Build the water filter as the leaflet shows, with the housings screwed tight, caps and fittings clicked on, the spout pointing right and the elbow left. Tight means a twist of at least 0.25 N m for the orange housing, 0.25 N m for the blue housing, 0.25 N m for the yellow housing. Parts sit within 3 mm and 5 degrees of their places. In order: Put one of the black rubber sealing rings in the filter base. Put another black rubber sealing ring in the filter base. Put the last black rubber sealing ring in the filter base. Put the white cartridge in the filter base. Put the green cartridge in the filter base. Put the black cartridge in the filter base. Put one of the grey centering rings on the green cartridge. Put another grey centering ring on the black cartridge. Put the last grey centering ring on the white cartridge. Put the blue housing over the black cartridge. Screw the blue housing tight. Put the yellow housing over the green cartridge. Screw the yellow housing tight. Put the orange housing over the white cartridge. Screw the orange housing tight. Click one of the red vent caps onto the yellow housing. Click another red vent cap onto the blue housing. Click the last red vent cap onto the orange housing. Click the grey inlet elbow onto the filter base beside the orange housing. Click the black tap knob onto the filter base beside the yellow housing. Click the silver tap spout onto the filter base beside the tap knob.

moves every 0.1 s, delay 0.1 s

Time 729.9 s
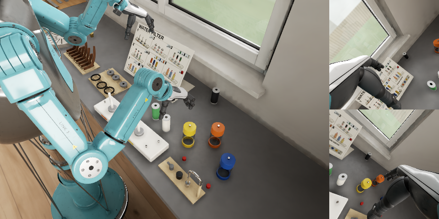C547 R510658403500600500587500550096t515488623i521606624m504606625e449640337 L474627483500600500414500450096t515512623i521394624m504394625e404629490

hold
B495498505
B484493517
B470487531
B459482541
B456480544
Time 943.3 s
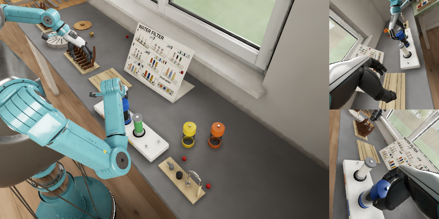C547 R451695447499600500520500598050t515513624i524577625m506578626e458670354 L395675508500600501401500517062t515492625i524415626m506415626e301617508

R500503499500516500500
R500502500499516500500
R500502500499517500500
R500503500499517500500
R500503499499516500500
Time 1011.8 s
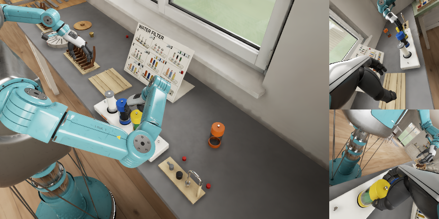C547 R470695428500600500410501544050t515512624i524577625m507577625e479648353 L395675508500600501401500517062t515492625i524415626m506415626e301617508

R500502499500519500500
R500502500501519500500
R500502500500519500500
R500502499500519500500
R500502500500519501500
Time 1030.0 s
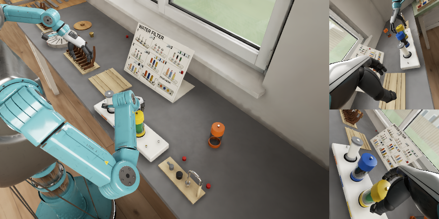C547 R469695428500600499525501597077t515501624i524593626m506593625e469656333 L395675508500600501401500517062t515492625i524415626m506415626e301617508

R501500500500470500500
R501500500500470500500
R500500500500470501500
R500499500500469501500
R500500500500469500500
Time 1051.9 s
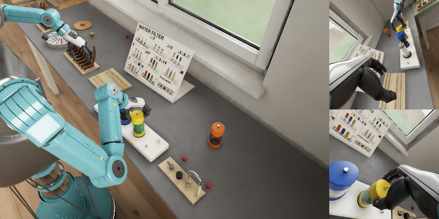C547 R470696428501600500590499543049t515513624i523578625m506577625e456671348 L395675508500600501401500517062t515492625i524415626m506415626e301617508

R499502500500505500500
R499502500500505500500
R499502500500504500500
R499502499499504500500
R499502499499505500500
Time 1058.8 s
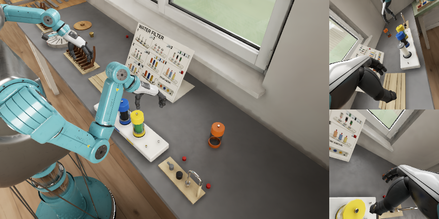C547 R487676426500600499598500520078t515500624i523593625m506593625e437677375 L395675508500600501401500517062t515492625i524415626m506415626e301617508

R548503496500494499500e543487475
R549503495500494500500
R549502495501494500500
R548502496501494500500
R548503496501494499500
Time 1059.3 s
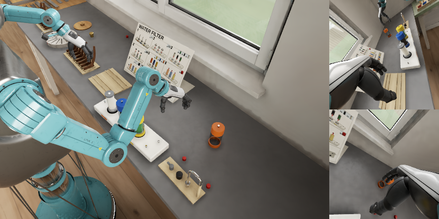C547 R513677424500600499595501531078t515500624i523593625m506593625e455670368 L395675508500600501401500517062t515492625i524415626m506415626e301617508

R547504496501494499500
R547504495500494499500
R547503495500494499500
R548503495501494500500
R547504495501494500500
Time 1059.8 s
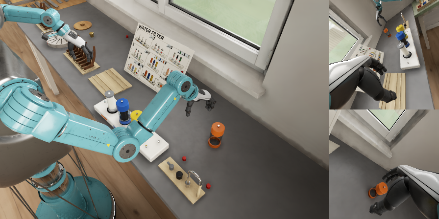C547 R538679422500600499591501541078t515500624i523593625m506593625e467661368 L395675508500600501401500517062t515492625i524415626m506415626e301617508

R545510496500494499500
R539518497500495499500
R525527498500497499500
R512532499
R503528500500499499500
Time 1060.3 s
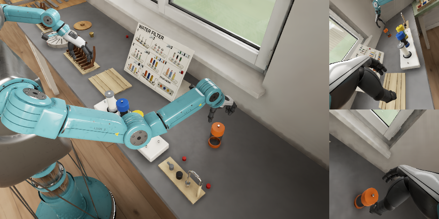C547 R558685420499600500587501549078t515500624i523593625m506593625e477648371 L395675508500600501401500517062t515492625i524415626m506415626e301617508

R500520500
R500511500
hold
R500501501
hold
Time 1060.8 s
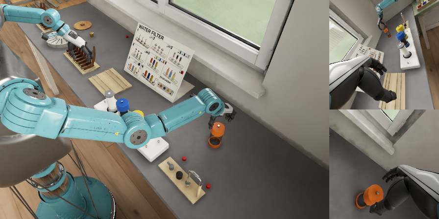C547 R559695420500600500586500550078t515500624i523593625m506593625e476649372 L395675508500600501401500517062t515492625i524415626m506415626e301617508

hold
R499510500
R499520500
R499526500
R500524500
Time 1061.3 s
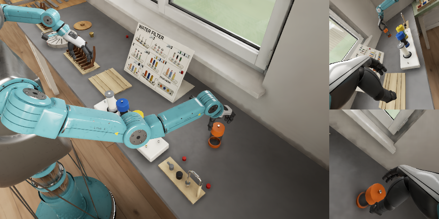C547 R559699420500600500586501550078t515500624i523593625m506593625e476649372 L395675508500600501401500517062t515492625i524415626m506415626e301617508

R500515500
R500505500
hold
hold
Rt500505500i500494500m500494500
Rt500511500i500488500m500489500
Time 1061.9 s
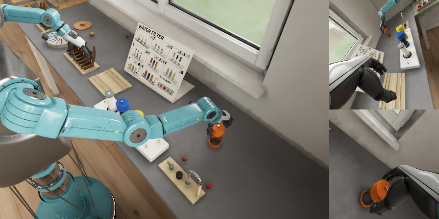C547 R559706420500600500586500550078t515500624i523593625m506593625e476649374 L395675508500600501401500517062t515492625i524415626m506415626e301617508

Rt500512500i500488500m500488500
Rt500511500i500488500m500488500
Rt500510500i500488500m500488500
Rt499500500i500488500m500488500
Rt500508500i500498500m500497499
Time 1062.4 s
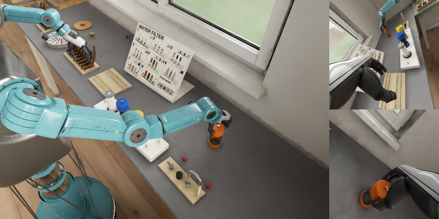C547 R559706420500600500586500550051t515511625i524577626m506578626e476649374 L395675508500600501401500517062t515492625i524415626m506415626e301617508

Rt501521497i499496498m500495497
Rt503532494i499494498m500493496
Rt502528495i499490498m500490497
Rt502527495i499485498m499485497
hold
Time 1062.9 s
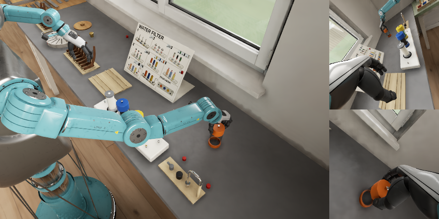C547 R559706420500600500586500550049t515514624i524578625m506579625e476649374 L395675508500600501401500517062t515492625i524415626m506415626e301617508

Rm500484496
hold
hold
R500487500
R499473501500498500500
R494462502500492499500
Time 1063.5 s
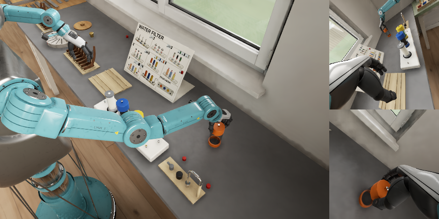C547 R559703420500600500586500550049t515513624i525576625m507578625e476649373 L395675508500600501401500517062t515492625i524415626m506415626e301617508

R488458504500486500500
R484457504500483500500
R484457504500481500500
R483459504500480501500
R483459504500480501500t503528494m499486496
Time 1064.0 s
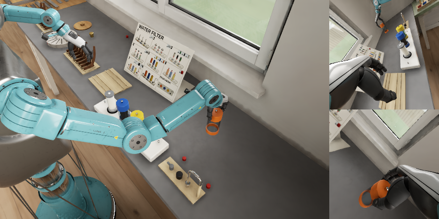C547 R552681422501600500570499572049t515513624i525576625m507578625e476650368 L395675508500600501401500517062t515492625i524415626m506415626e301617508

R482462505500481501500
R479465507500481501500
R477469508500480500500
R474474509500480500500
R471479510500481501500
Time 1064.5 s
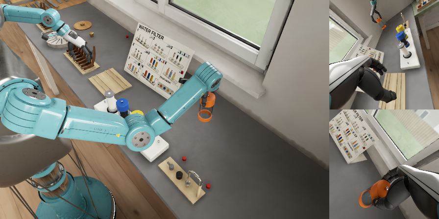C547 R543664424501600500544500590049t516513624i524576626m506578625e480645367 L395675508500600501401500517062t515492625i524415626m506415626e301617508

R468484512500481501500
R465489514500480501500
R462493515500480501500
R460498515500481500500
R458501516500481500500
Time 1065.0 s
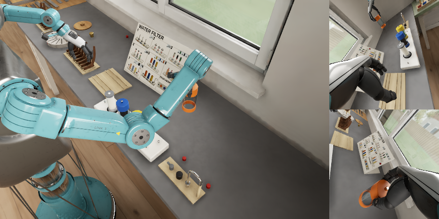C547 R525656431501600500510500600048t516514624i524576626m506578625e479646369 L395675508500600501401500517062t515492625i524415626m506415626e301617508

R457502517500481501500e495507503
R458501517500481501500e500501496
R459502516500481501500e502498495
R458502516500481501500e503497497
R458502517500481501500
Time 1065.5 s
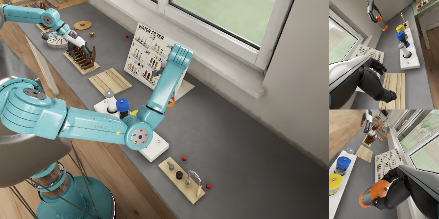C547 R503657439501600500475501597048t516514624i524576626m506578625e477648369 L395675508500600501401500517062t515492625i524415626m506415626e301617508

R458502517501481501500e499499507
R457502517501481501500e499498508
R457501515500481500500t501528494i498486497
R457501516500481500500e497497515
R458501517500481501500e498495515
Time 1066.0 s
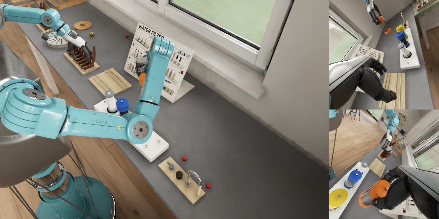C547 R478658448501600500440501580048t516514624i524576625m506578625e477648373 L395675508500600501401500517062t515492625i524415626m506415626e301617508

R458502516500481501500
R459502515500481500500
R458502516500481500500e492496522
R459502516500481501500e494492522
R458503516500481501500
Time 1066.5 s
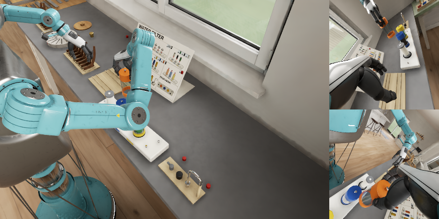C547 R456660457501600501416501555048t516514624i524576625m506578625e473646384 L395675508500600501401500517062t515492625i524415626m506415626e301617508

R458504516500481500500e489493525
R460508515501484500500e493490520
R466512513501488500500e496490514
R476514509500492500500
R486513505500496501500
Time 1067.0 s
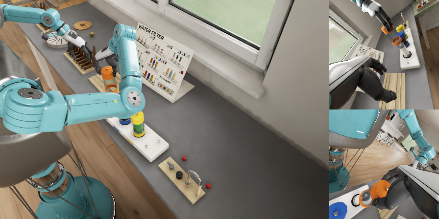C547 R436664464501600501404501529048t516514624i524576625m506578625e469641395 L395675508500600501401500517062t515492625i524415626m506415626e301617508

R493508502500498501500
hold
hold
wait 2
R499500499t500527494
hold
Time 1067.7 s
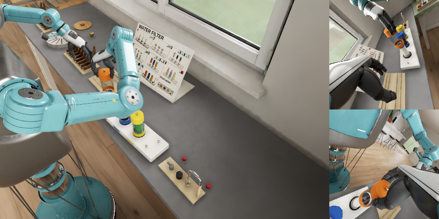C547 R433667465500600501403500526048t516514624i524576625m506578625e467642396 L395675508500600501401500517062t515492625i524415626m506415626e301617508

R500500499
hold
R500501500
R500503500
R500505500
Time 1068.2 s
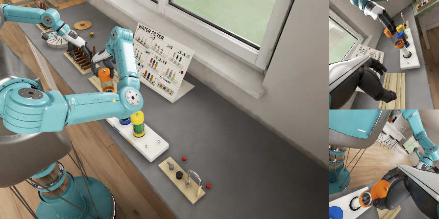C547 R433667465500600501403500526048t515513624i524576625m506578625e467643396 L395675508500600501401500517062t515492625i524415626m506415626e301617508

R501505500
R501505500
R500505500
R500505500t503528494m501486496
R500505500
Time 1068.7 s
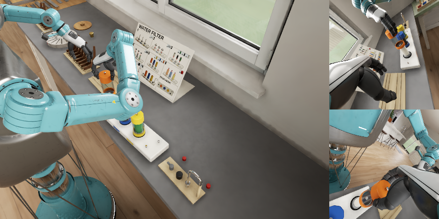C547 R433670465500600501403500526048t515513624i524576625m506578625e467644396 L395675508500600501401500517062t515492625i524415626m506415626e301617508

R500505500
R500505500
R500506500
R500506499
R500505499
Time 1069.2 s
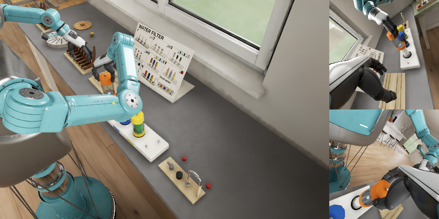C547 R433673465500600501403500526048t515513624i524576625m507578625e467645395 L395675508500600501401500517062t515492625i524415626m506415626e301617508

R500505500
R500505500
R500506500
R500506500
R500506500
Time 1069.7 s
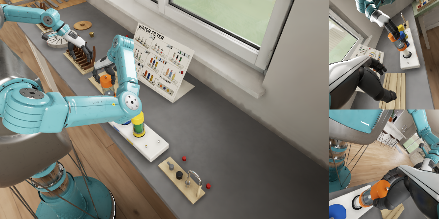C547 R433676464500600501403500526048t515513624i524576625m507578625e466646394 L395675508500600501401500517062t515492625i524415626m506415626e301617508

R500505500
R500505500
R500505500
R500506500
R501506500
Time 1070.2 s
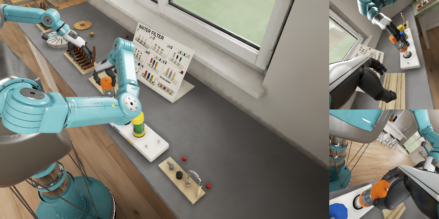C547 R433679464500600501403500526048t515513624i524576625m507578625e466648394 L395675508500600501401500517062t515492625i524415626m506415626e301617508

R501506500t503528494i497486497m499486496
R500505500
R499505500
R499506500
R500506500
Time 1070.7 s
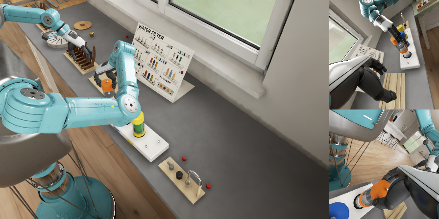C547 R433682465500600501403500526048t516513624i523576625m506577625e465649393 L395675508500600501401500517062t515492625i524415626m506415626e301617508

R500505501
R500505501
R500506500
R500506500
R500505500
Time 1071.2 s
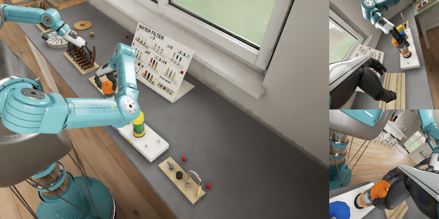C547 R433686465500600501403500526048t516513624i523576625m506577625e464650393 L395675508500600501401500517062t515492625i524415626m506415626e301617508

R500505500
R500505499
R500506499
R500506500
R500506500
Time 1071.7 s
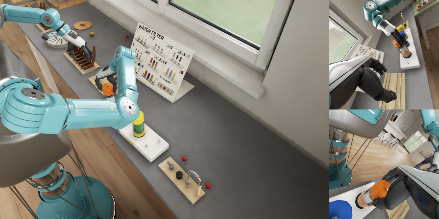C547 R433688465500600501403500526048t516513624i523576625m506577625e464651392 L395675508500600501401500517062t515492625i524415626m506415626e301617508

R500505500
R500505500
R500505500
R500505500
R500505500
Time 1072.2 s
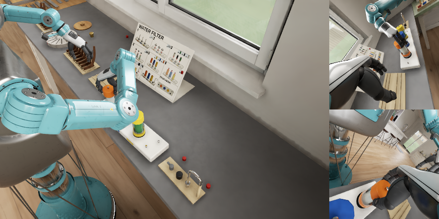C547 R433692465500600501403500526048t516513624i523576625m506577625e463652392 L395675508500600501401500517062t515492625i524415626m506415626e301617508

R500506500
R500506500t501528494
R499505500
R500505500
R500500500
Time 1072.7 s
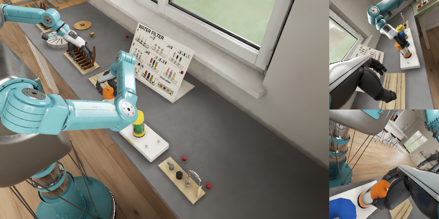C547 R433694464500600501403500526048t516513624i523576625m506577625e462653392 L395675508500600501401500517062t515492625i524415626m506415626e301617508

hold
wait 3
Rt500527495
R501500501500501500500
R501500501500506500500
R500501501500513500500
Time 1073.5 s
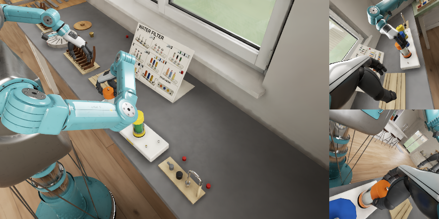C547 R433694464500600501404500526048t516513624i523576625m506577625e463653392 L395675508500600501401500517062t515492625i524415626m506415626e301617508

R501501501501517500500
R501501501501518500500
R501501501500518500500
R501501502500518500500
R501502502500517500500
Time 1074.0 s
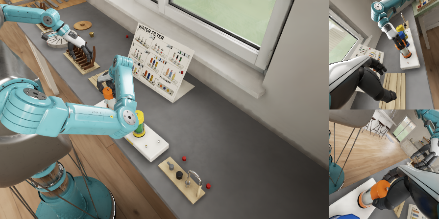C547 R433694465501600501414500552049t516513624i523576625m506577625e463657385 L395675508500600501401500517062t515492625i524415626m506415626e301617508

R501501501500517500500
R501501501500518500500
R501502502500518500500
R501501502501518500500
R501501501501518500500
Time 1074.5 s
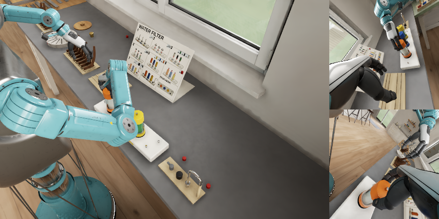C547 R432695465501600500435501576049t516513624i523576625m506577625e463660380 L395675508500600501401500517062t515492625i524415626m506415626e301617508

R501501501500517500500
R501501502500517500500t500529494i499487498m500487497
R501502502500518500500
R501501501501518500500
R501501501500517500500
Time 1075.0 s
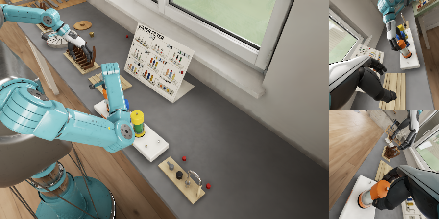C547 R432695465501600500459500591049t516513624i524576625m507577625e460664377 L395675508500600501401500517062t515492625i524415626m506415626e301617508

R501501502500517500500
R501502502500518500500
R501501502500518500500
R502501502500518500500
R502501502500517500500
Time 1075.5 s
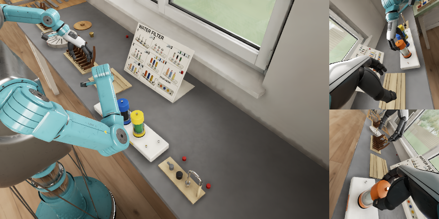C547 R432695465501600500489500599049t515513624i524576625m507577625e455668376 L395675507500600501401500517062t515492625i524415626m506415626e301617508

R502501501500517500500
R501501502500518499500t502528495
R502502502500518499500
R502501501500518500500
R502501501500518500500
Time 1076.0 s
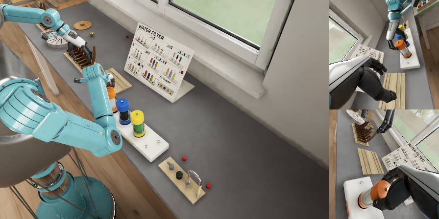C547 R433695466501600500524500597049t515512624i524575625m507577625e448672377 L395675508500600501401500517062t515492625i524415626m506415626e301617508

R502501501500517500500
R501502501500517499500
R501502501500518499500
R502501501500518500500t503529494
R502501501500517500500
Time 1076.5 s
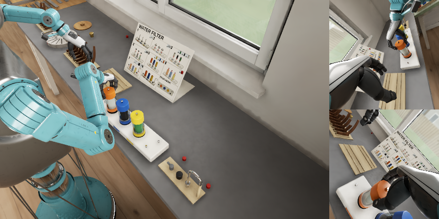C547 R433695466501600500553500585049t515512625i524575625m507577625e440674380 L395675508500600501401500517062t515492625i524415626m506415626e301617508

R502502501500517500500
R501502501500518499500
R501501501500518499500
R502501501500517500500
R502501501500517500500
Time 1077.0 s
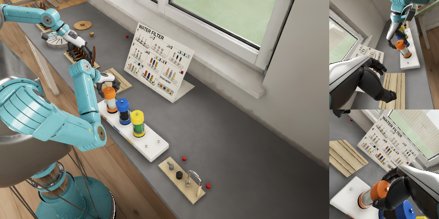C547 R433695466500600500577500564049t515512624i524575625m507576625e433674385 L395675508500600501401500517062t515492625i524415626m506415626e301617508

R501502501500518500500
R501501501500518500500
R501501501500517500500e492496511
R501501501500511500500
Rt505529495
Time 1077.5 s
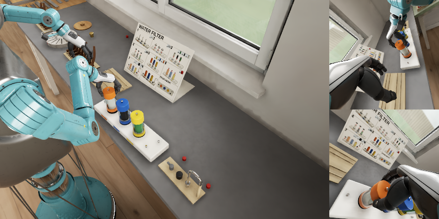C547 R434695466500600500592500540049t514512624i524575625m507576625e426673390 L395675508500600501401500517062t515492625i524415626m506415626e301617508

hold
hold
R500501500t502517498i499494499m500493498
Rt500502500i500499500m500499500e506498501
R500501499t499499500i500501500m500501500
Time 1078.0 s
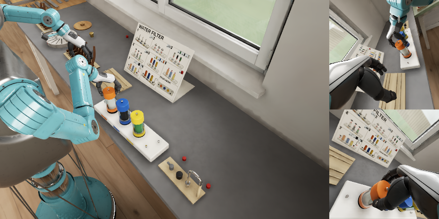C547 R434695466500600500594500534049t515512624i524575625m507576625e426673391 L395675508500600501401500517062t515492625i524415626m506415626e301617508

R499500499499500499500t499499500i500501500m500501500e509497501
R499500498t500499500i500502500m500502500
R499500498t500498500i500502500m500502500e508498501
Rt500493500i500510500m500509500
Rt500490500i499517500m500515500
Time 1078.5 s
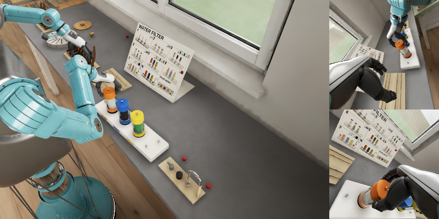C547 R434695465501600499594500534055t515509624i524578625m507580625e430672391 L395675508500600501401500517062t515492625i524415626m506415626e301617508

Rt500493500m500512500
Ri500506500
Rm500501500
R500500500500497500500e506499498
R500500500500491500500e516498496
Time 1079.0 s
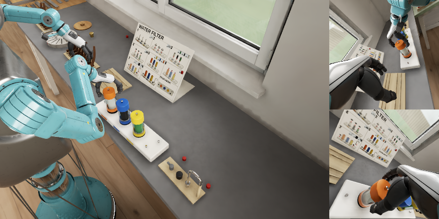C547 R433695465501600499594500534078t515500625i524594626m507593625e430672391 L395675508500600501401500517062t515492625i524415626m506415626e301617508

R501500500500484500500e529495493
R501500500500477501500e535494489
R501500500500472501500t500501500
R500500499500470500500
R499500499500470500500
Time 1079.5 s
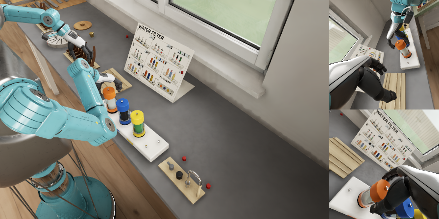C547 R434695465501600499581500558078t515500624i524593626m507593626e444670387 L395675508500600501401500517062t515492625i524415626m506415626e301617508

R500500500500471501500e526493485
R501500500500471501500
R501500500500471501500
R500499500500470501500
R500499500500470500500
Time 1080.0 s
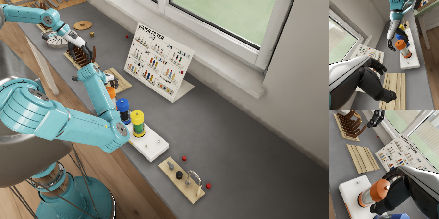C547 R433695465501600499539500592077t515501624i524593626m507593626e456666379 L395675508500600501401500517062t515492625i524415626m506415626e301617508

R500500500500471500500
R500500500500471501500
R500500500500471501500
R501500500500471501500
R500500500500471500500
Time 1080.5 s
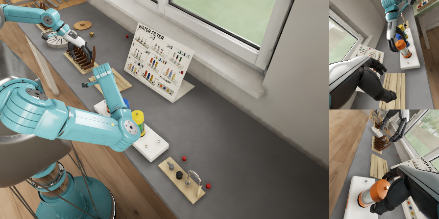C547 R433694465501600500481500598077t515501624i524593626m507593626e466659376 L395675508500600501401500517062t515492625i524415626m506415626e301617508

R500500500500471500500
R500500500499470500500
R500500500499470501500
R500500500500471501500
R500500500500471500500
